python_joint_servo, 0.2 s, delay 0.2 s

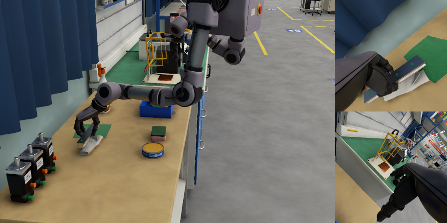R joints 2 20 127 162 110 -129, 419 -332 247, -1 -9 -100, 53 -85 7, 96, tips 15 -12 123, 26 105 124, 5 106 125, -16 106 122, -40 102 103. L joints -1 11 89 -3 -53 23, 476 372 66, 0 0 -100, -95 -31 0, 24, tips 15 -26 124, 22 -65 125, 5 -66 125, -12 -65 122, -31 -60 110. Torso joints 654. Base. Camera -453 1479 750, 41 -83 -38, -89 -45 1
right.servo_j([0.041, 0.348, 2.225, 2.834, 1.917, -2.255])
right.gripper.move(0.096)
right.move_thumb(0.015, -0.012, 0.123)
right.move_index(0.026, 0.105, 0.124)
right.move_middle(0.005, 0.106, 0.125)
right.move_ring(-0.016, 0.106, 0.122)
right.move_little(-0.040, 0.102, 0.103)
left.servo_j([-0.017, 0.184, 1.552, -0.050, -0.930, 0.399])
left.gripper.move(0.024)
left.move_thumb(0.015, -0.026, 0.124)
left.move_index(0.022, -0.065, 0.125)
left.move_middle(0.005, -0.066, 0.125)
left.move_ring(-0.012, -0.065, 0.122)
left.move_little(-0.031, -0.060, 0.110)
torso.move(0.654)
base.move(0.000, 0.000, 0.000)

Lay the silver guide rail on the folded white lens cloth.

right.servo_j([0.042, 0.348, 2.224, 2.834, 1.917, -2.255])
left.servo_j([-0.021, 0.181, 1.503, -0.042, -0.873, 0.379])
left.gripper.move(0.009)
left.move_thumb(0.018, -0.058, 0.112)
left.move_index(0.020, -0.047, 0.119)
left.move_middle(0.005, -0.056, 0.122)
left.move_ring(-0.012, -0.061, 0.120)
left.move_little(-0.031, -0.059, 0.109)
